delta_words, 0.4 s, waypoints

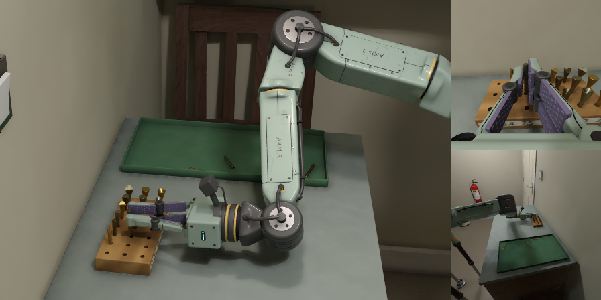R -121 723 1056, -99 7 15, 16 1 99, 6. Base. Camera 790, 2 49 87, 100 -4 0

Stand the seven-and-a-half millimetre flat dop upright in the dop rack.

R right 2 down 2 near 1 close 6 B500500500
